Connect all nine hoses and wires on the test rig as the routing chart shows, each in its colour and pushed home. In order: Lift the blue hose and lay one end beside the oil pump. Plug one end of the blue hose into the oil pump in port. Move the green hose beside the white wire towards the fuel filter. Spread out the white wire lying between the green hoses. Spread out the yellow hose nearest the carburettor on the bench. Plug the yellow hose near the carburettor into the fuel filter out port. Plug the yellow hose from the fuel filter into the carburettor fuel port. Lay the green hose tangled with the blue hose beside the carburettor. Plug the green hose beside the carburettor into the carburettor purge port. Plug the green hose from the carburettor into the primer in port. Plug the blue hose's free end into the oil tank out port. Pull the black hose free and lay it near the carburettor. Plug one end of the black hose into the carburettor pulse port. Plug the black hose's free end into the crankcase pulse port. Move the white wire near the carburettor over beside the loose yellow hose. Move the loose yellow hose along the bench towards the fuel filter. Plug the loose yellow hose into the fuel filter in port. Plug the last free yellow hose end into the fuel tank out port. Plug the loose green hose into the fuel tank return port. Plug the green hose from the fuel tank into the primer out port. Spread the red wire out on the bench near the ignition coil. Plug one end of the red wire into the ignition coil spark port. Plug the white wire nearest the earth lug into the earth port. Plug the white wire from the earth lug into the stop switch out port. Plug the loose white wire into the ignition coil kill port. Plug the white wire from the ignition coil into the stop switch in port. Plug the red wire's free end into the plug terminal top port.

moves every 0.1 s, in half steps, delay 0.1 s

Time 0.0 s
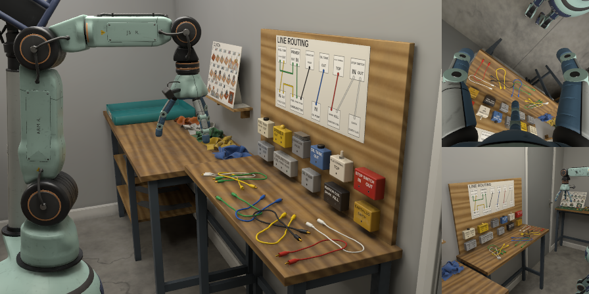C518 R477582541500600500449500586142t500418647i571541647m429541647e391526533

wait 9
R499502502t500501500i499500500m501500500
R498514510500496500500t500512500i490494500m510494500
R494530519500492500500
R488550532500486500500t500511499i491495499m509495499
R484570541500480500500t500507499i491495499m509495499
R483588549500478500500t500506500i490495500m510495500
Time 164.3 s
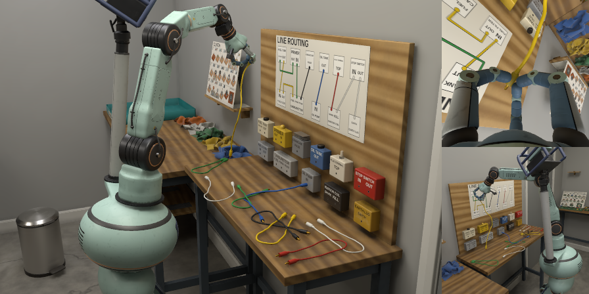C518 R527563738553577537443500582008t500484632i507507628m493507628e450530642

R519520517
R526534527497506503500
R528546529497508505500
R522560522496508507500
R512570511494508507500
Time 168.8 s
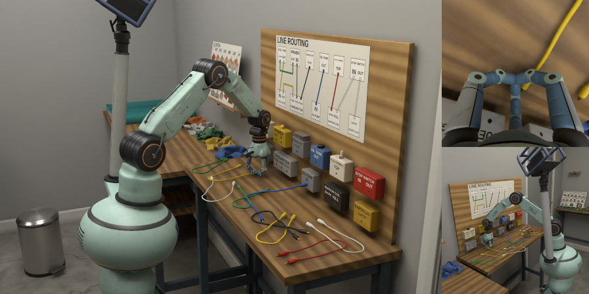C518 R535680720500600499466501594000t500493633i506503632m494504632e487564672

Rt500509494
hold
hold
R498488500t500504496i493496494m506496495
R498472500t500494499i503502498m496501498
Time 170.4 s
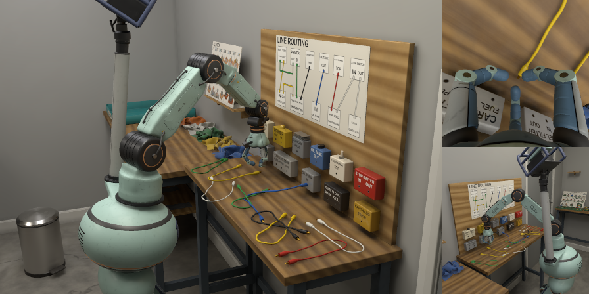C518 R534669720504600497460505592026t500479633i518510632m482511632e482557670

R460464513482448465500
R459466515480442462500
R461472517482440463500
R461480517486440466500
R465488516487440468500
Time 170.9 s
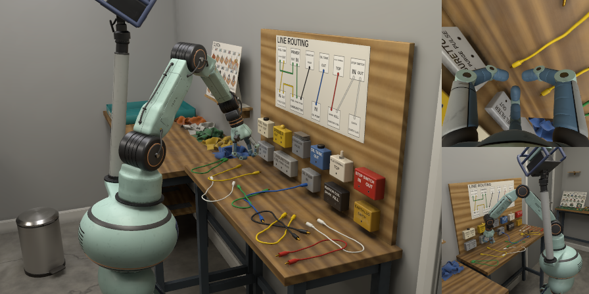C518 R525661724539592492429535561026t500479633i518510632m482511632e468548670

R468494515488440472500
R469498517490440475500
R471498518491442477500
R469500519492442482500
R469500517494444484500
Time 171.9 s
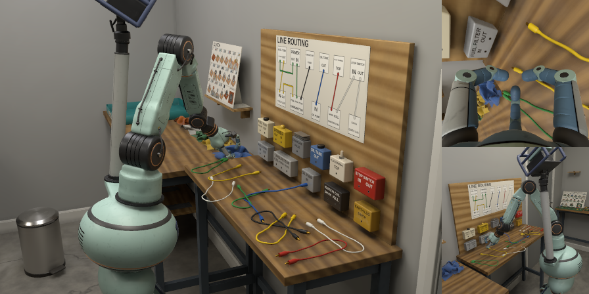C518 R508660735556574537433567468026t500479633i518510632m482511632e458541665

R472520514492460498500
R479516509494470499500
R488512507496480499500
R493506504498490500500
hold
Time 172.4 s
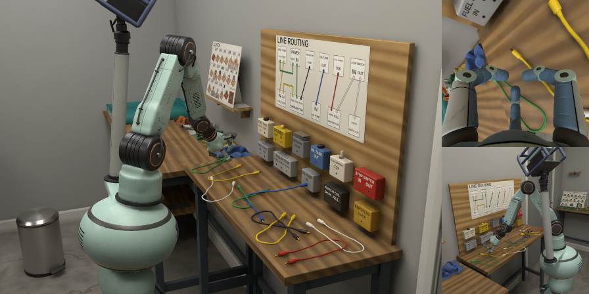C518 R501664738544575549450566444026t500479633i518510632m482511632e460542666

hold
hold
hold
R514508510
R530518520
R546528530
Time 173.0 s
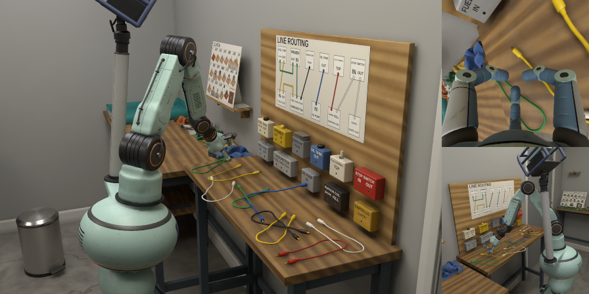C518 R501665739543575550451566443026t500479633i518510632m482511632e461543667

R555534536500502500500
R549540534
R537542527
R521536515
R507528506
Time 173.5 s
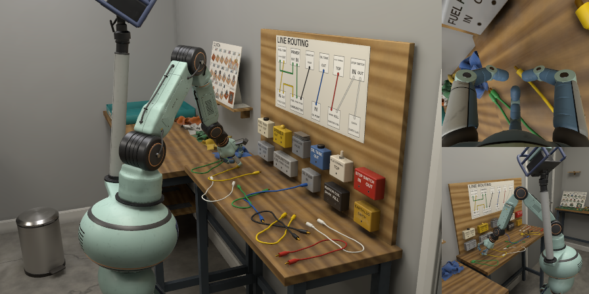C518 R514675747543576549450565443026t500479633i518510632m482511632e469553676

R500516500
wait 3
Rm501500500
hold
hold
R497506497500506500500m501500501
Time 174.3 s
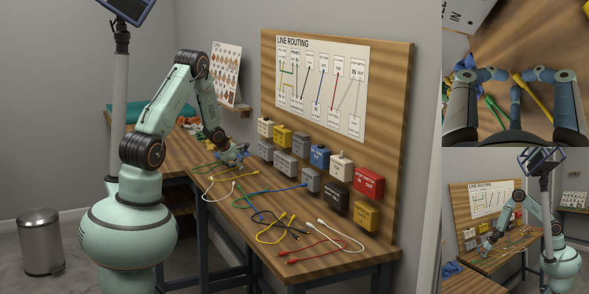C518 R515679748543575549450566443025t500479633i518510632m482510632e471556678

R495510495500510500500
R495510495m500501501
hold
Rt500505500i495500501m505500501
hold
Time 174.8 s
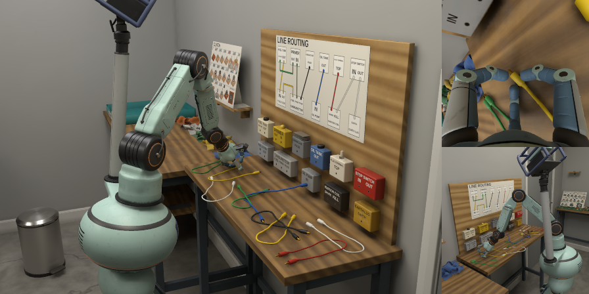C518 R514679747545575547448566446023t500479633i518507632m483507632e470556679

Rt500505500
Rt500505500i495500500m506500500
Rt500505500i495500500m504500500
Rt500500499i498502499m502501499
Rt500501498i495500498m504500497
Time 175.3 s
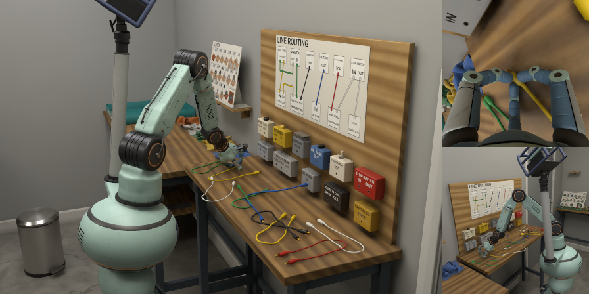C518 R514679747545576547448566446010t500487633i513505633m488505633e470556679

Rt500504496i491498494m509497494
Rt500508495i488496492m512495492
Rt500506496m513496491
Rt500503498i487496492m513496491
Rt500502500
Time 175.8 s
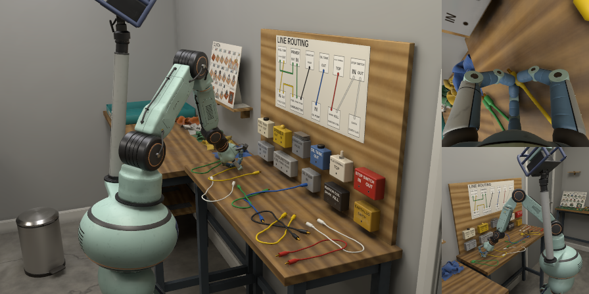C518 R514679747545576547448566446007t500491628i513504632m488504632e470556679

R502504500503500497500t500501501
R502502500508500492500i487497491m513497491
R502500500513500489500
R502500500516500485500
R500498498518500484500t500500501i487497490m515497489
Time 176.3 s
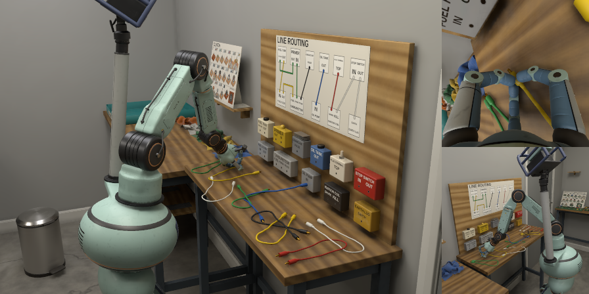C518 R514679747549571551451571449007t500491629i513504632m488504633e470557680

R500498498518500484500i487498491m514497490
R500494500513500487500i486498490m515497489
R500490500
R500484500t500500501
R500476500497500503500
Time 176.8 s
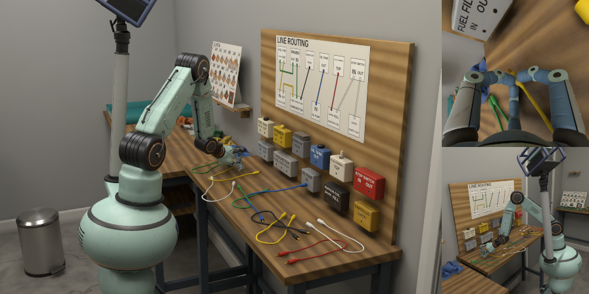C518 R515677747556558559460581458007t500491629i513504632m488504632e471559682

R500474502495500505500t500500502
R501476502492500506500
R500482500
R500488500i486499490m515498489
R500494500500500502500
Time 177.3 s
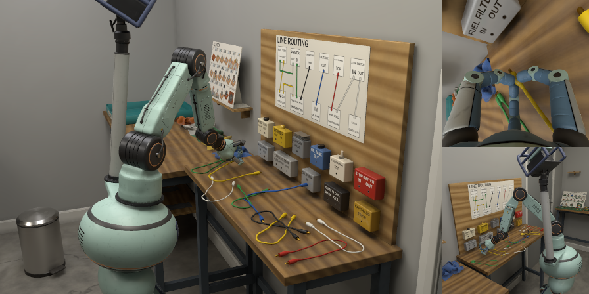C518 R515671747554562556457578455007t500491630i513504632m488504633e468553677

Rt500499502i485499490
hold
Rt500500501
hold
R506500499500504500500
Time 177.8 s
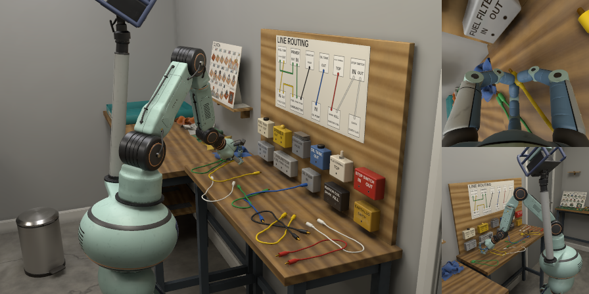C518 R515671747554563556456578455008t500490631i513505632m488504633e468553677

R516498500500512500500
R533498502500522498500
R548498505500530498500
R556498505500534498500m516498488
R560498506500532498500
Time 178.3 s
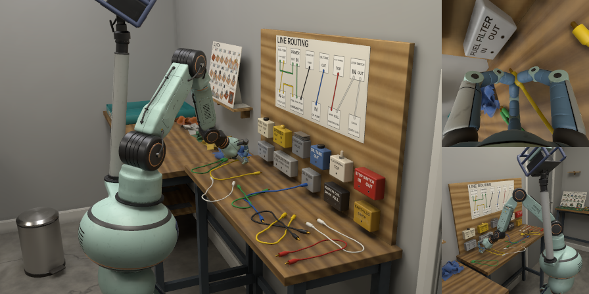C518 R523670747563562546449578464008t500490631i512505632m488504633e468555679

R554500507500524498500
R542502506
R524502504500504500500t500499500
R510500502500502500500
Ri486497489
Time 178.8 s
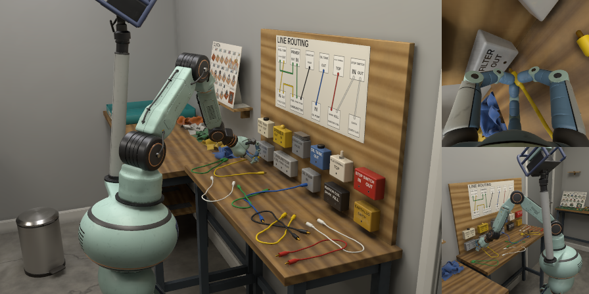C518 R535670749570562537445579472008t500490631i512506632m488504632e471559682

hold
Rm516499489
hold
hold
hold
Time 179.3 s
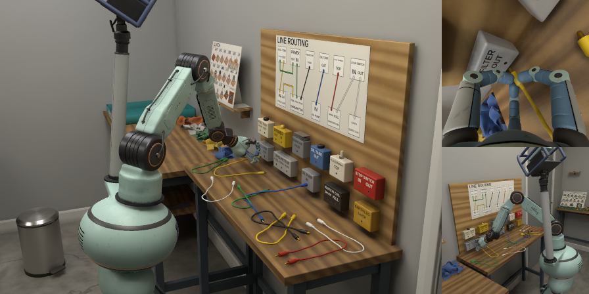C518 R535670749570562536445579472009t500489631i513506632m488504632e471559682

R508496502498498501500
R514494503497496503500
R516494502499494506500
R516496502499494506500i486496489
R512498503m516500489
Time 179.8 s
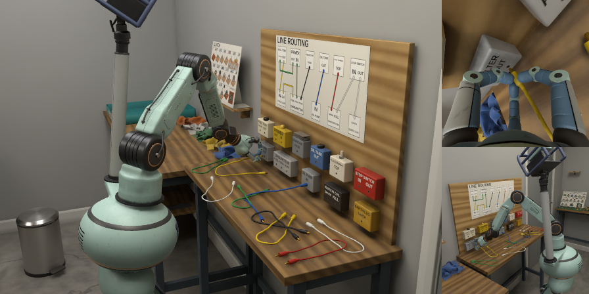C518 R537669749567564538444577469009t500489631i513506632m488504632e472559680

R505504503
R501506504
R501504506
R502504507
R503504505
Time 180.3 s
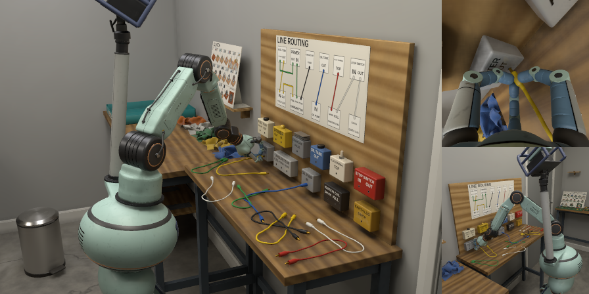C518 R538670750566565538444576468009t500489631i513506632m488504632e473560681

R503500503500502498500
R503496503501502494500t500501501
R501496502503502495500
R501496502503504495500m516500490
Ri486495490
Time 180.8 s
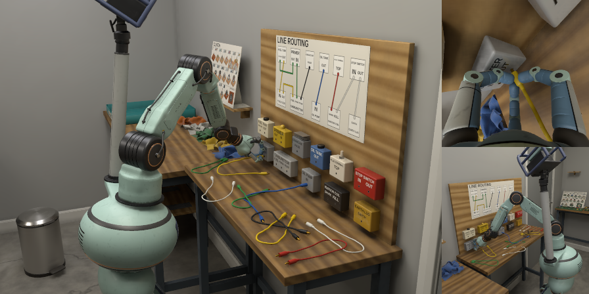C518 R539670751569562538445578470009t500489632i513507632m489504632e473561682

R503498503t500505495i488494492m511495492
hold
Rt500504496
Rt500502499m512496492
Rm513497492
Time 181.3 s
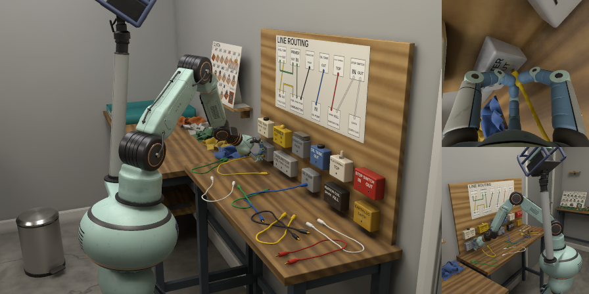C518 R539670751570561537446579471007t500492629i513507632m488503632e473561682

Rt500501500
hold
R502500500500500498500t500503499i485492489m516496489
R502500500504502493500t500508495i479488481m522492481
R502500500507502489500t500510493i476487477m525491477
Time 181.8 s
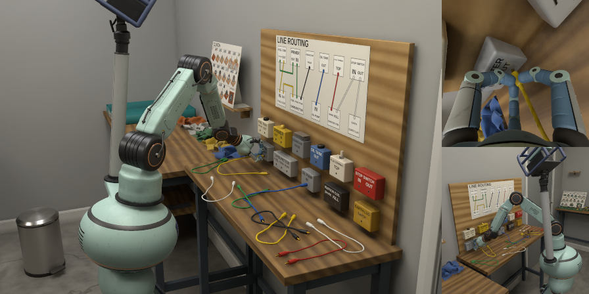C518 R539670751570560537447580472007t500492629i513507632m488503632e473561682

R504500501508504485500m525491476
R504498501508504483500
R504500501509504481500t500509494i475486476
R504500501509504481500t500508495i475486475m526491475
R504498501508504485500t500507496
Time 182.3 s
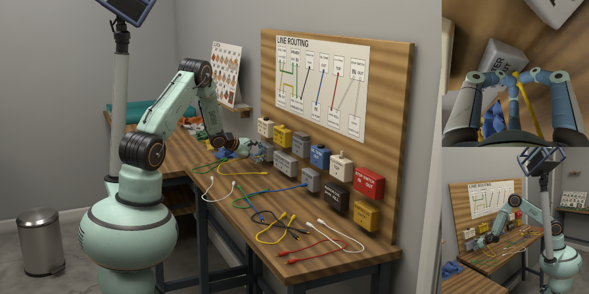C518 R540669752579547539458588479006t500494628i512508632m488502632e473565686

R506498501505504489500i476484474m527493475
R505498503
R507498506t500506497
R509500504m528494475
R512502501i477483474
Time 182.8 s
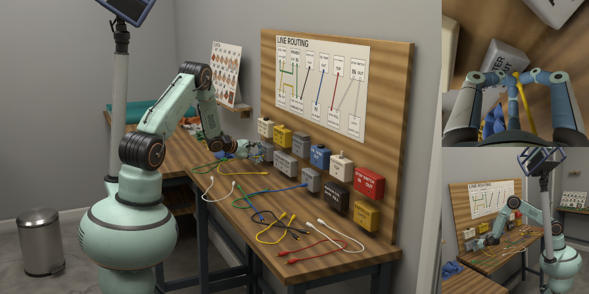C518 R540669752583541538463591482006t500494628i511509632m488502632e473568688

R514500501
R515496499t500506498i476483473m528495474
R512494501
R509494504
R509496504
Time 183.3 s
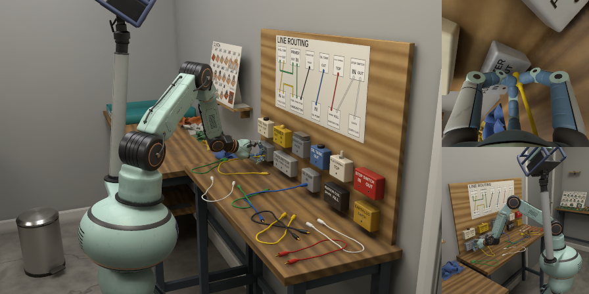C518 R541669752583541538463591482006t500494628i512509632m488502632e473568688

R511498505t500505499i477483473m529495474
hold
R510500502
Rt500504499i477482472m529496473
hold
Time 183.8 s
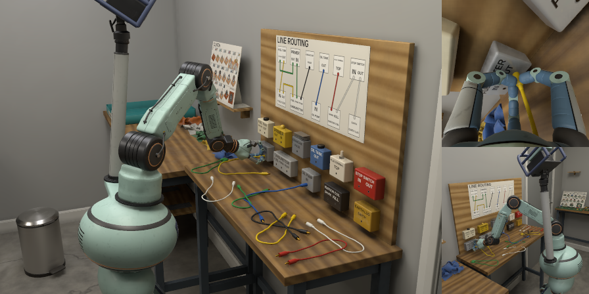C518 R541669752583541538463591482006t500494628i512509632m488502632e474568688

Rt500503500
hold
hold
R502498500i476482471m530497472
R495498497
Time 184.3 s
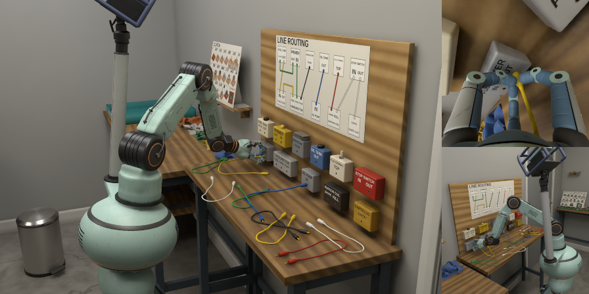C518 R541669752583541538463591482006t500494629i512509633m488502631e474568688

R495498497t499503501
hold
hold
Rt499503500i476483469
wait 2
Rt500502500i485489486m517496486
R496496499t500501500i499500500m501500500
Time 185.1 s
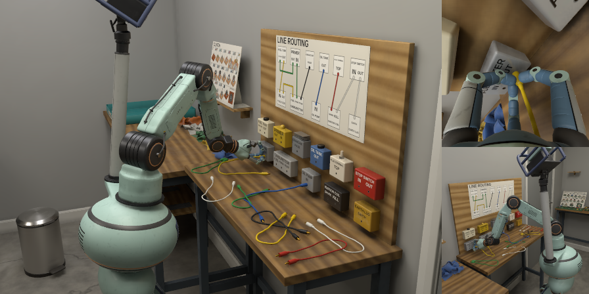C518 R541669752583541538463591483006t500493630i513507633m489502632e473568688

R494484499t500498500i502501500m498501500
R491468496t500495500i504503500m496502500
R485460494500500502500t500487502i509505499m491506500
R479456493496500507500t500487502i506503500m492507501
R463456485492500515500m495507501
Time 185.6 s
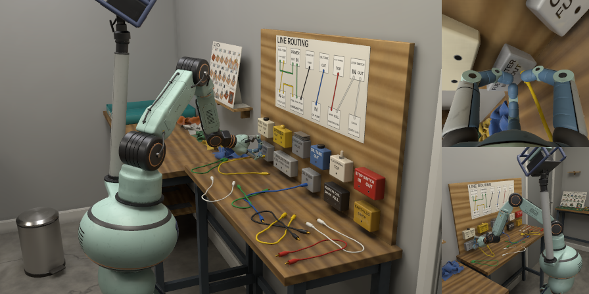C518 R539664751583541538463591483015t500488631i517510633m485504632e471563686

R449458480491500522500t500495501
R454464485491500520500
R467474490492500517500m500501500
R484488496
R496496499
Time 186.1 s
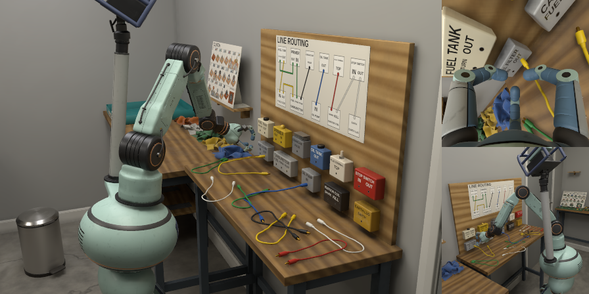C518 R528653747575556535449583476029t500477633i520511633m480511633e463550676

hold
hold
R490504491497506505500t500502499i497499498m503499498
R480508479493514511500t500506498i492496496m508496496
R475510467492522515500t500503499i496498498m504498498
R477514459491532519500t500506497i493496496m508496496
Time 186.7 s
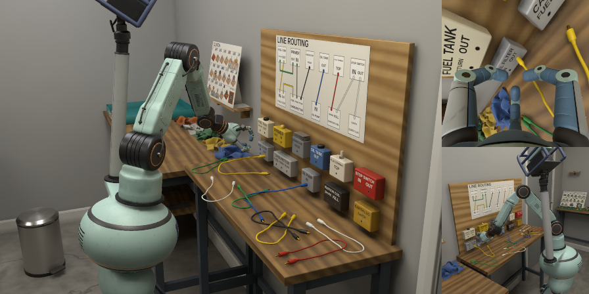C518 R526654746574559531446580476027t500478632i519511632m482510632e462548675

R494514457493542521500t500498501i503501502m497502502
R512516458495548519500
R518522459498548516500
R517530463502542511500
R511532472501530506500i501501501
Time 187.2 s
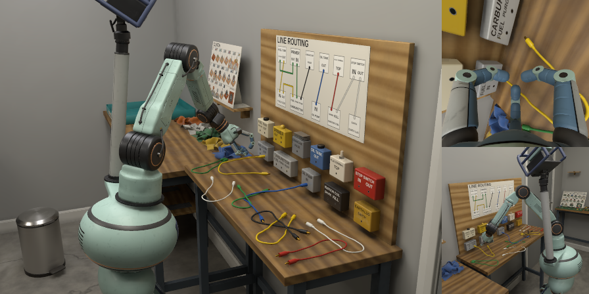C518 R525659733568573500427568499023t500480632i517509632m484510632e462550677

R505528479501520502500
R501516488
R501504496500504500500
R500500500
hold
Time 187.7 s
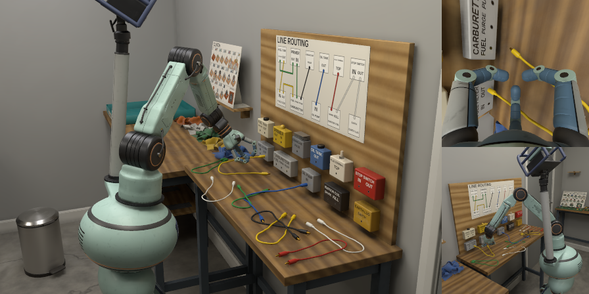C518 R526665728565575490426566512025t500479632i518510633m483510632e465553679

hold
R514508495
R531516489
R552524482
R561530476
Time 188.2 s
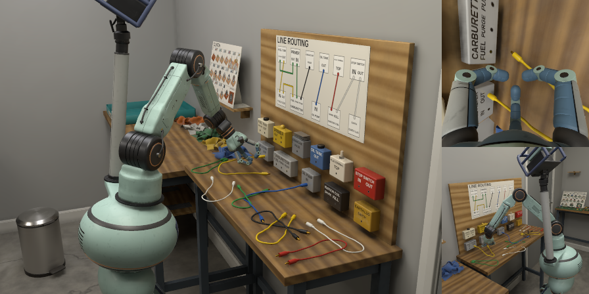C518 R531667726565575489426566512025t500479632i518510633m483510632e467555680

R557538477
R543540482
R523536489500498500500
R507530498
R500518500
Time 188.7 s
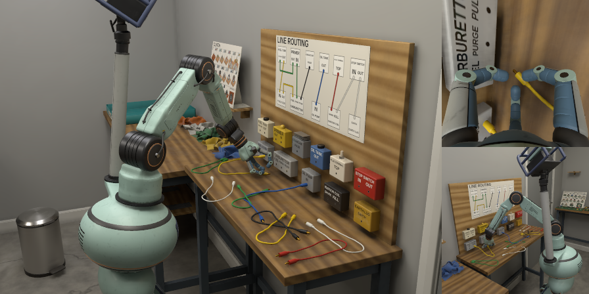C518 R542676722565576490425566511025t500479632i518510633m483510632e475561681

hold
hold
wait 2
R498506500500502500500
R498510500
R498508500500502500500
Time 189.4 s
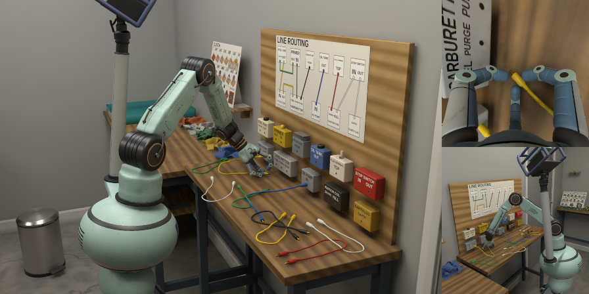C518 R542679721565575489426566512024t500479632i518509632m483510632e476562682

Rm499501501
Rm499502501
Rt500505500i495500500m503500501
Rm504499501
hold
Rt500504500i496499500m505499500
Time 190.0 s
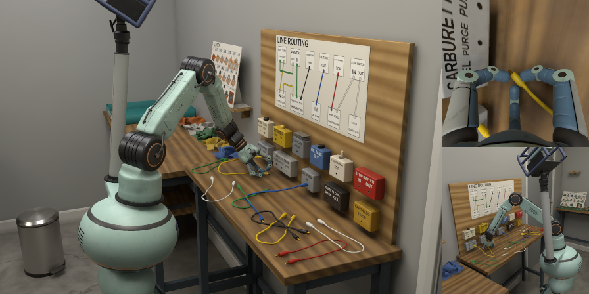C518 R542679721565576489425565513021t500482632i517508632m483508632e476563682

Rt500504500i496499500m505499500
Ri496499500
Rt500499500i499501500m501501500
Rt500501498i495499497m505499496
Rt500504496i491497493m509497493
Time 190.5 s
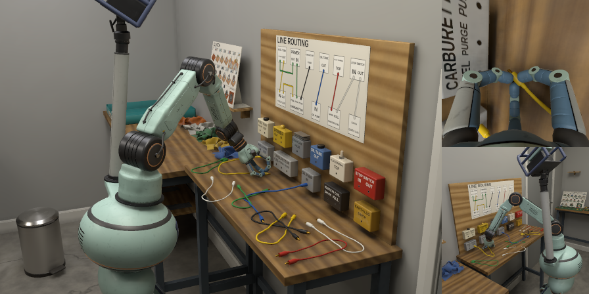C518 R542679721565576489425565513011t500487632i513505633m487505633e476563682

Rt500507495i489495491m512495491
Rt500505497i489496492m512496492
Ri489497493
Rt500501500i488497493
hold
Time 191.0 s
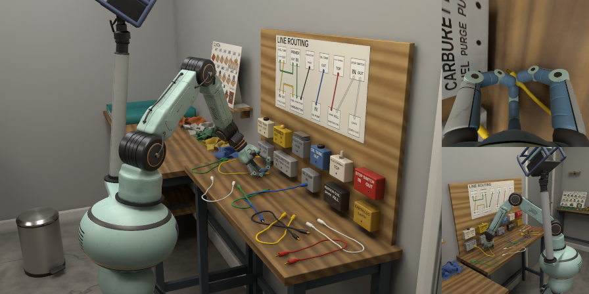C518 R542680721565576489426566512007t500492628i513504631m487503631e476563682

hold
R500500500500500492500
R500498500497500485500
R500498502496500481500i488498492
R500496502497500479500
